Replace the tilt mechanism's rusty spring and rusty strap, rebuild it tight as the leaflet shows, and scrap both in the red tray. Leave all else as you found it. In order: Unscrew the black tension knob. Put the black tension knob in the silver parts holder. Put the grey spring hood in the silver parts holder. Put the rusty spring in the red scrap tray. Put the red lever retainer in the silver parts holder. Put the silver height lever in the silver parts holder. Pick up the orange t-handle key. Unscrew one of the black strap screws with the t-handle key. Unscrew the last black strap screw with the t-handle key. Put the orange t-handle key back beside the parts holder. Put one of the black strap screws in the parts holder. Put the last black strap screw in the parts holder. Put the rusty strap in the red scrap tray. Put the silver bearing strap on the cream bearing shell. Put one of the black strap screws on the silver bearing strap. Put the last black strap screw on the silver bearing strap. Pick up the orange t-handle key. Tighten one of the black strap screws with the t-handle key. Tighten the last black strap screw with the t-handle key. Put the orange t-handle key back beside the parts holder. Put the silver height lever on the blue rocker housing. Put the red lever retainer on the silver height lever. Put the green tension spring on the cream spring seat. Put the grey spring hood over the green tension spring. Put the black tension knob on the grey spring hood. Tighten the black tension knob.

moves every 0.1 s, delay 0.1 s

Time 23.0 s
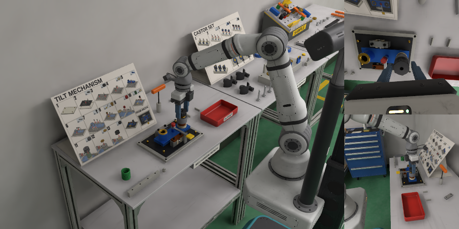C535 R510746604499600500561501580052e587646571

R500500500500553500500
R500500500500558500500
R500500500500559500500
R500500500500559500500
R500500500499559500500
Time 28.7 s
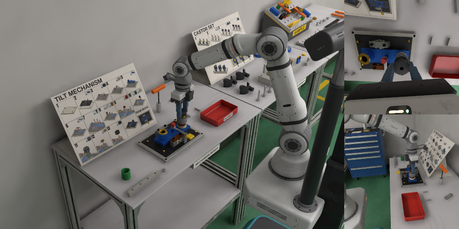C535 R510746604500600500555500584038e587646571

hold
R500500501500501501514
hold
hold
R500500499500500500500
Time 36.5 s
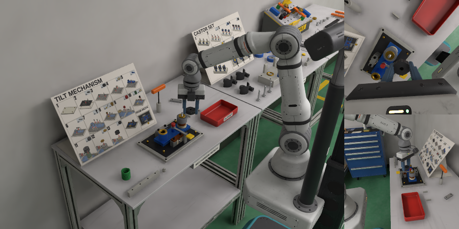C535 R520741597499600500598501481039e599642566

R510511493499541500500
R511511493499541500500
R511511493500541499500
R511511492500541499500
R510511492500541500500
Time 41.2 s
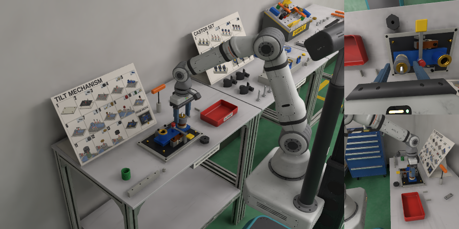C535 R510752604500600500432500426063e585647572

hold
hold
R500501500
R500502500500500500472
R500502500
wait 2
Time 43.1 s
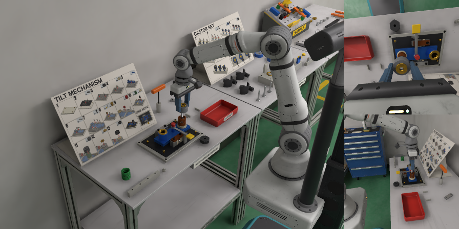C535 R512735604499600500432500426045e594644569

R534508500
R541521499
R545528499
R546529499
R545530500
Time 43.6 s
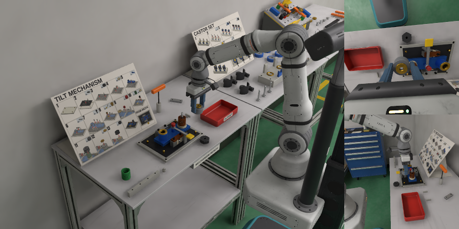C535 R532743604499600500432499426045e607641565

R543533500
R534538500
R524542500
R513537500
R505528500
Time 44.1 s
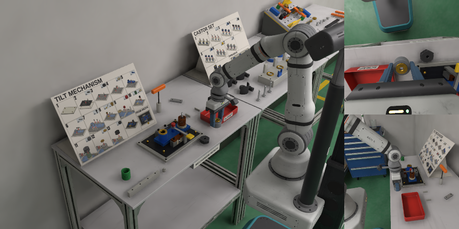C535 R550763604500600500432500426045e606641567

R501517500
R500510500
hold
hold
R500501500500500500514
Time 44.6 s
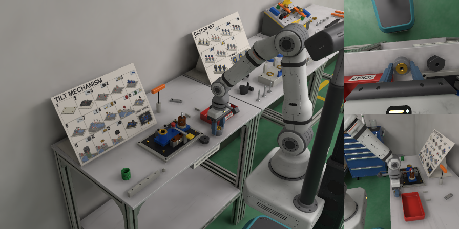C535 R551769604500600500432500426045e603641569

R500500500
hold
hold
hold
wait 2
R500489499
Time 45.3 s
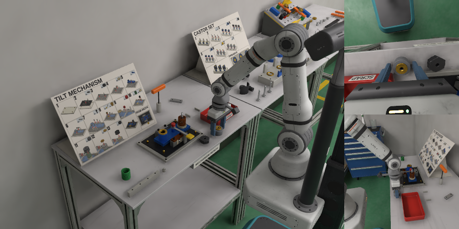C535 R551769604500600500432500426059e603641569

R499476499
R495463500
R488456500500500500497
R475457500
R464464500
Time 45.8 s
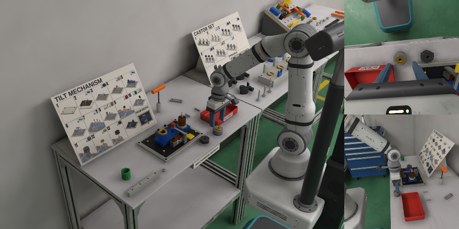C535 R547752604499600500432500426057e611640563

R455471501
R452474501
R452475500
R454478500
R459488500
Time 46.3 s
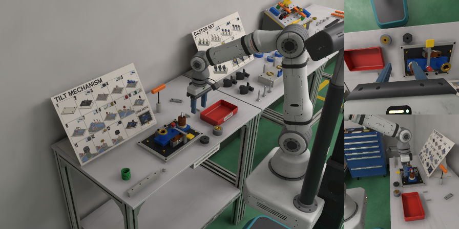C535 R523737604500600500432500426056e599642567

R467501501
R479521501
R489536500
R496538500
R499531500
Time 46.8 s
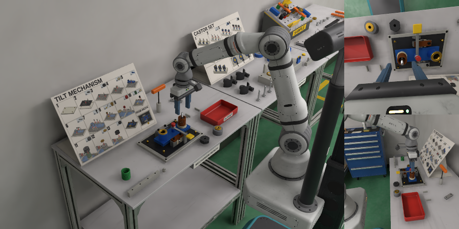C535 R510745604500600500432500426056e587646571

R500521500
R500513500
R500506500
hold
hold
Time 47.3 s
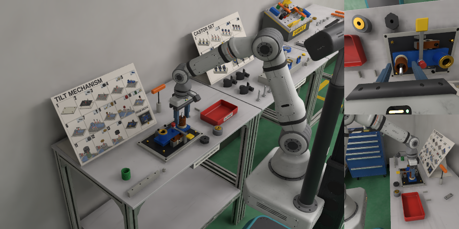C535 R510754604500600500432500426056e584647573

hold
hold
R501501500
R501502500500500500468
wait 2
R500500500
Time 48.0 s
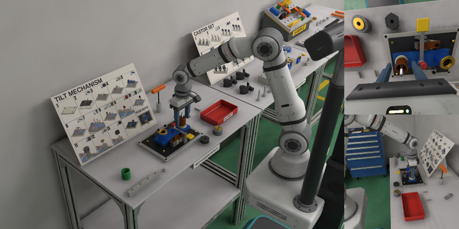C535 R510754604500600500432500426050e584647573

hold
hold
hold
hold
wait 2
R500493500
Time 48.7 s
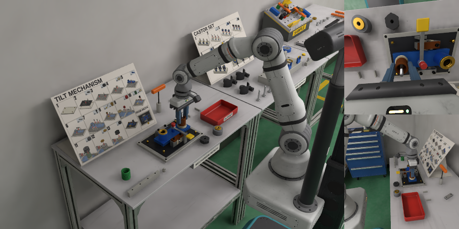C535 R510754604500600500432500426035e584648573

R500485500
R501470500
R501458500
R503452502500501500500
R507454504500503500500
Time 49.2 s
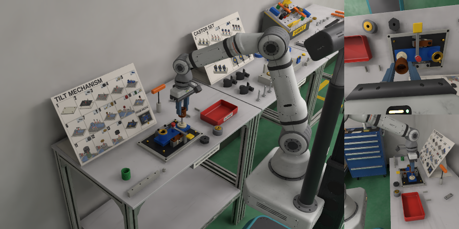C535 R511738604499600500432500427035e591645570

R516467512500505500500
R526483520500506500500
R534499527499508500500
R539508531500510500500
R542513533500512499500
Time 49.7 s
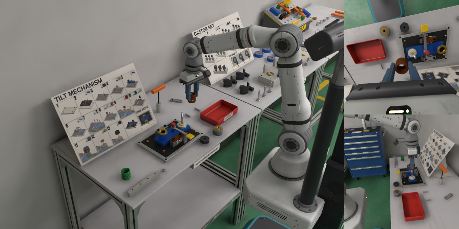C535 R525730615499600499423499436035e601642569

R543513533500512499500
R542513533501512499500
R542513533501512500500
R543514533500512500500
R542515533500512499500
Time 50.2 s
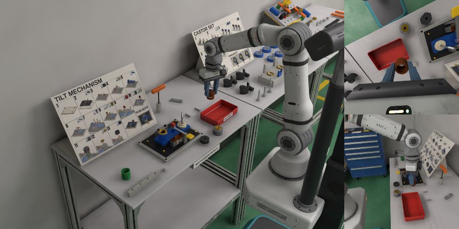C535 R548738633499600499411498455035e607641572

R538521530501511499500
R533527526501509499500
R522530518501506499500
R510529509500504500500
R503522503500503500500
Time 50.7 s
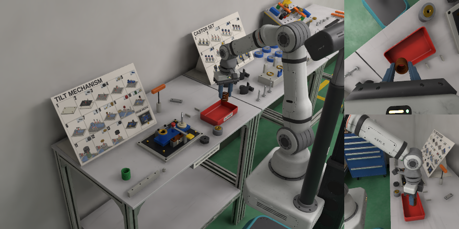C535 R562751645499600500405499469035e606643579

R501514500
hold
hold
R500500500
hold
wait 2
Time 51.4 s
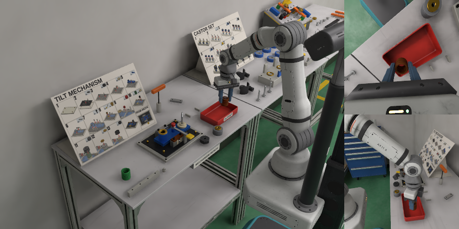C535 R562755645499600500405499470035e605643581

R500509499
R499519499
R499523499
R500519499
R500513499
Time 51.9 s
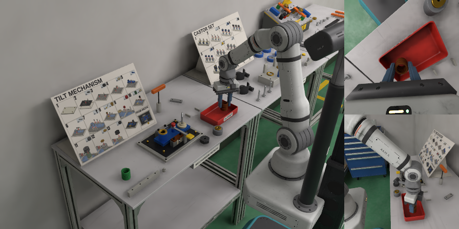C535 R562764644500600500405499470035e602645585

R500508499
hold
hold
R500501500500500500513
R500500500
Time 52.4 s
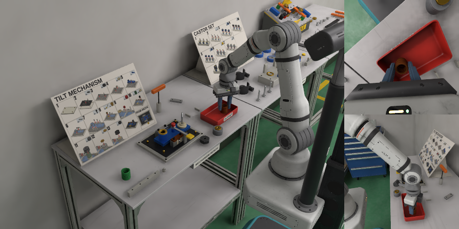C535 R562765644500600500405500470035e601645586

hold
hold
hold
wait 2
R500488500
R500476499500499500497
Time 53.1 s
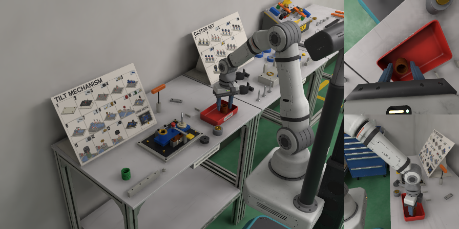C535 R562764644500600500405500470048e602645585

R496464495500498500500
R489459490500496500500
R477465481500494500500
R467476473500492500496
R460486468499491500500
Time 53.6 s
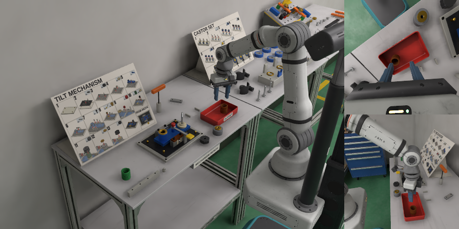C535 R553746636499600501408500462041e606642574

R458491466499491500500
R457492465500490500500
R457493464500489500495
R457493464499489500500
R457493465499490501500
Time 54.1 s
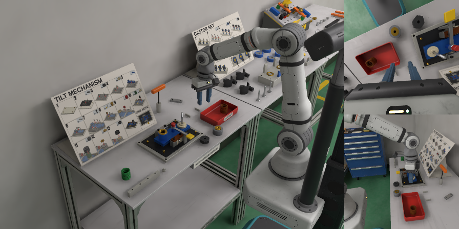C535 R531742618500600500417501445036e600642571

R457492465500490501500
R457492465500490501500
R457494466499490500500
R459497467499491500500
R465509472499493501500
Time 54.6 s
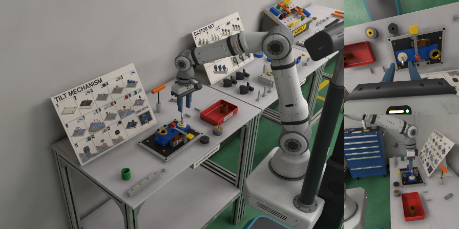C535 R508738599500600500428500431036e589645569

R475521479500495501500
R486528489500496500500
R494529496500497500500
R498523499
R500514500
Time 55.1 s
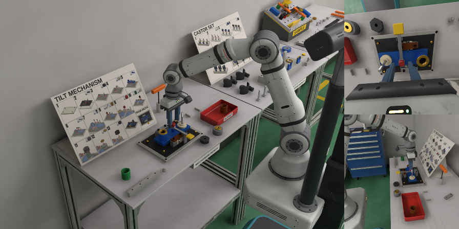C535 R501751593500600501432500426036e580649569

R501506500
hold
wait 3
R500501500
R499502500499500500464
R499502500
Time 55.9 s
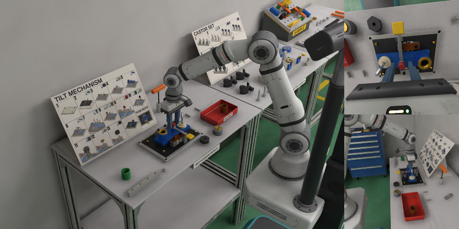C535 R501753593500600500432500426036e579649570

R500501500500500500500
hold
hold
hold
hold
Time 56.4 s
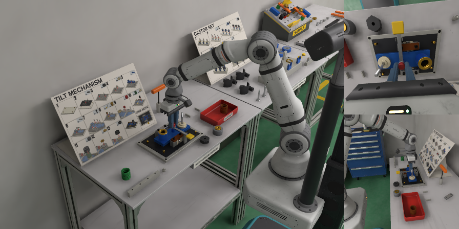C535 R501753593500600500432500426017e579649570

hold
R500497500
R500494500
R500491500
R500487500
R501481498
R502476495
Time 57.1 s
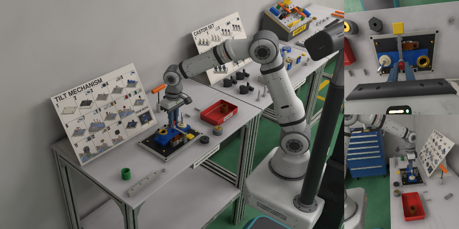C535 R501748593500600500432500426017e581648569

R505481486
R508492476
R511508466
R513521459
R514528457
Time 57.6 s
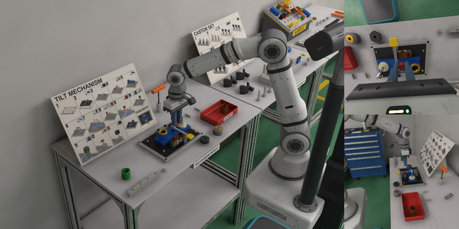C535 R506747579500600500432500426017e587645563

R514531458
R511536466
R508540475
R504536486
R502528495
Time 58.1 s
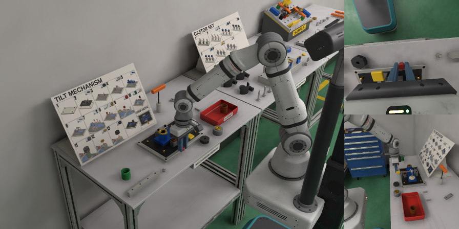C535 R511766563500600500432500426017e582647559

R500518499
R500510500
hold
hold
hold
R501501500500500500514
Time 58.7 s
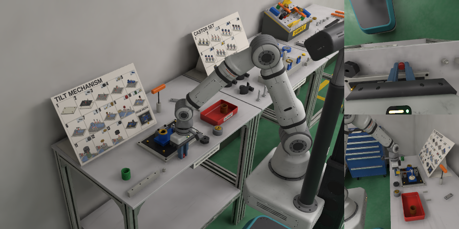C535 R511771563499600500432500426017e579648559

R500500500
hold
hold
hold
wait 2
R501488500
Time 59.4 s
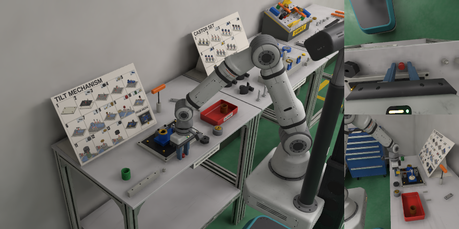C535 R511771563499600500432500426031e579648559

R501475501
R500462505
R498455511500500500497
R495458524
R493465537
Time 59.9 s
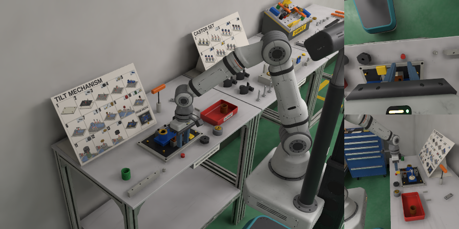C535 R510752568499600500432499426028e589644560

R491474544
R491480543
R493495535
R495511525
R497523514
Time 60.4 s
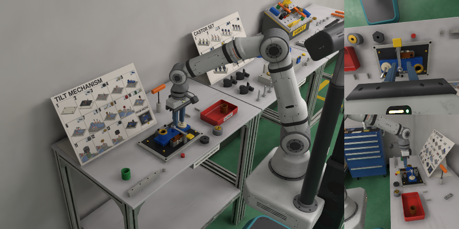C535 R506746588499600499432499426028e587646566

R499527505
R500522501
R500513500
R501506499
hold
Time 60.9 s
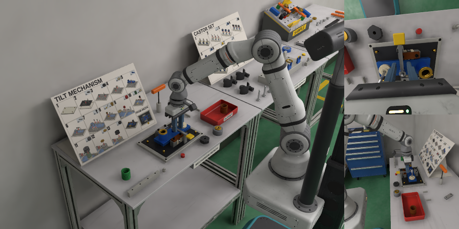C535 R506756589500600500432500426028e582648568

R500500500
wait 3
R500501500
R500502500500500500472
hold
hold
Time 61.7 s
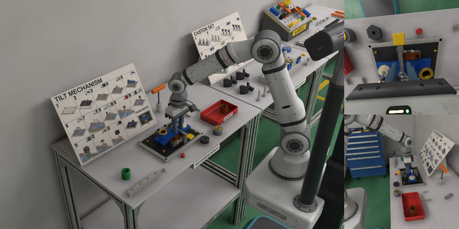C535 R506756589499600500432500426018e582648568

R500500500
hold
hold
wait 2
R500492500
R500483500
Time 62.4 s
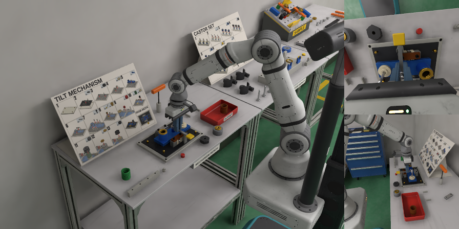C535 R506755589499600500432500426009e582648568

R498471499
R495465496
R486472490
R477486484
R467503479
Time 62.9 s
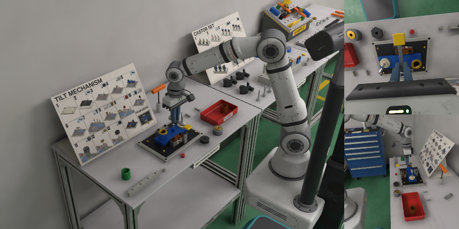C535 R500742585499600500432500426009e584647566

R461514475
R458519473
R457521472
R458522473
R461525475
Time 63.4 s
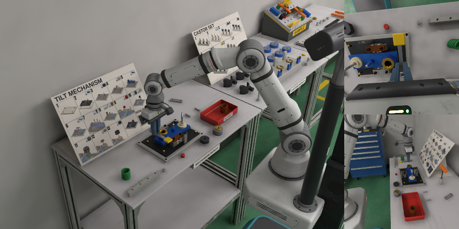C535 R478751571500600500432500426009e564657562

R469532480
R478539486
R488536493
R496527498
R500516500
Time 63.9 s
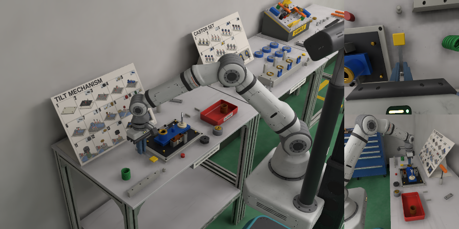C535 R468769564500600500432500426000e551667560

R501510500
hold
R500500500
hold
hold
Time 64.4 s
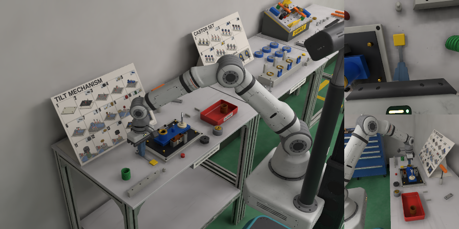C535 R468770564499600500432500426000e551668560

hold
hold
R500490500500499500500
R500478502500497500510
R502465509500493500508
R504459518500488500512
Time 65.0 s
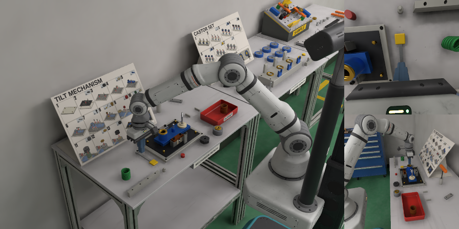C535 R468762566499600500436500423004e553665561

R507463530500483500500
R508470540500480500512
R509477546501477499500
R510479548501475499508
R510480548500474500500
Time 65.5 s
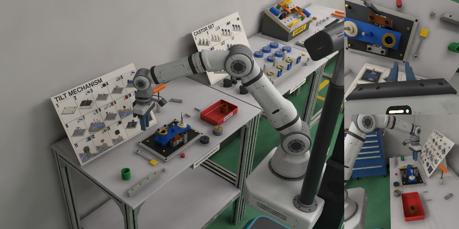C535 R472746587500600500470500405024e560661569

R510479548500474500506
R510479548501473500500
R510480548501472500506
R510480548500472500500
R510480548500472500500
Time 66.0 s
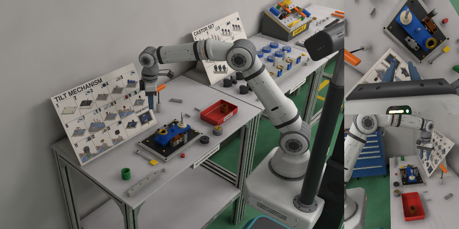C535 R477735613499600499520500402036e563661580

R510480548501473500500
R510480548501475500500
R510481547501477500500
R509483546501479500503
R508494540501483499500
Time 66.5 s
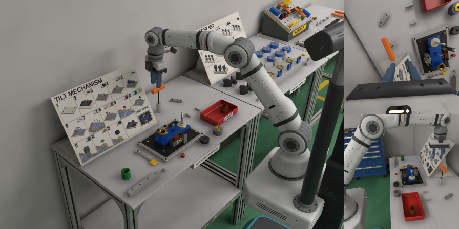C535 R482725638499600500561500421036e563665591

R506506531500487500500
R504517519500491500500
R502522509501493500500
R500519502
R500512500500499500500
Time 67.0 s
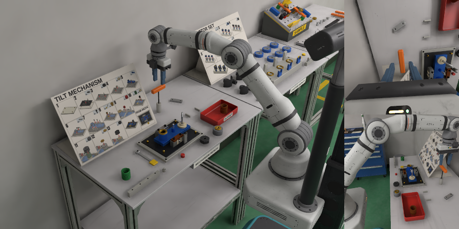C535 R484732648500600500573500432039e561669596

hold
R500501500
hold
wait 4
R500509500
R500520499
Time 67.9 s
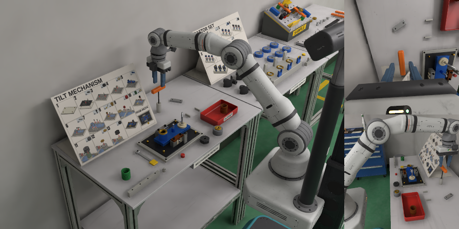C535 R484734648500600500573500432039e561669596

R500527499500499500500
R500528499
R500528500
R500528500
R500522500
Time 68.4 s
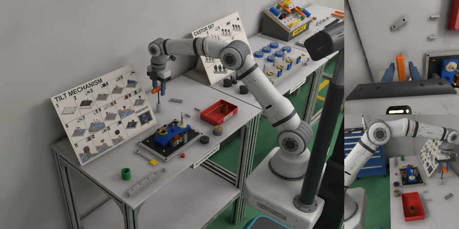C535 R484748647500600500574500433039e560671597

R500514500
R500506500
hold
hold
R500500500500500500461
hold
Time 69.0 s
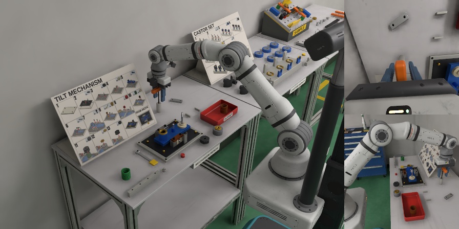C535 R484754647500600500574500433039e559672598

hold
hold
hold
hold
hold
